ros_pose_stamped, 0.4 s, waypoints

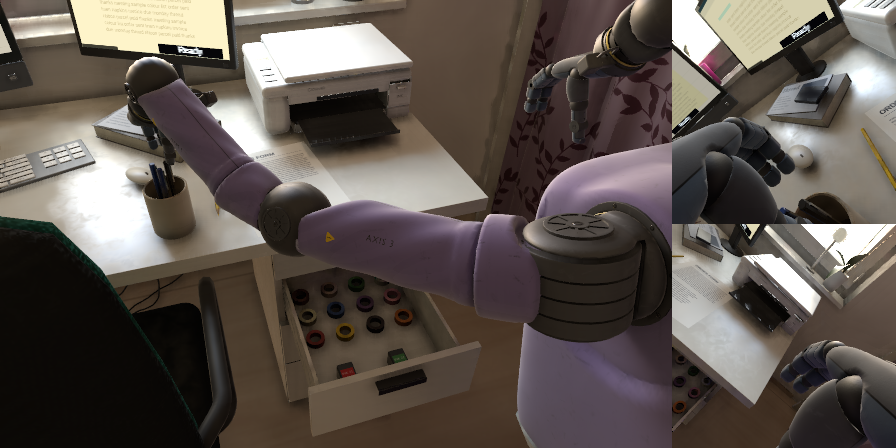R 409 63 620, 0 0 -100, 100 0 0, 83, tips 17 -11 104, 26 92 107, 7 92 107. L 685 636 513, 8 2 -100, -95 -29 -9, 41, tips 17 -12 106, 26 -69 107, 7 -69 107. Camera -137 574 977, 73 -23 -64, -30 -95 0
right_pose: {position: {x: 0.4092, y: 0.0631, z: 0.6197}, orientation: {x: 0.707, y: 0.707, z: -0.001, w: 0.000}}
right_gripper: {position: 0.0826}
right_thumb: {thumb_x: 0.0167, thumb_y: -0.0107, thumb_z: 0.1042}
right_index: {index_x: 0.0263, index_y: 0.0917, index_z: 0.1066}
right_middle: {middle_x: 0.0072, middle_y: 0.0917, middle_z: 0.1066}
left_pose: {position: {x: 0.6848, y: 0.6357, z: 0.5133}, orientation: {x: -0.804, y: 0.593, z: -0.027, w: 0.034}}
left_gripper: {position: 0.0406}
left_thumb: {thumb_x: 0.0168, thumb_y: -0.0123, thumb_z: 0.1056}
left_index: {index_x: 0.0263, index_y: -0.0686, index_z: 0.1068}
left_middle: {middle_x: 0.0072, middle_y: -0.0686, middle_z: 0.1068}

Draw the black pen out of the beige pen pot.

right_pose: {position: {x: 0.4091, y: 0.0630, z: 0.6197}, orientation: {x: 0.707, y: 0.707, z: -0.001, w: 0.000}}
left_pose: {position: {x: 0.6845, y: 0.6357, z: 0.4832}, orientation: {x: -0.804, y: 0.594, z: -0.027, w: 0.034}}
left_gripper: {position: 0.0331}
left_thumb: {thumb_x: 0.0168, thumb_y: -0.0165, thumb_z: 0.1055}
left_index: {index_x: 0.0263, index_y: -0.0640, index_z: 0.1068}
left_middle: {middle_x: 0.0072, middle_y: -0.0640, middle_z: 0.1068}
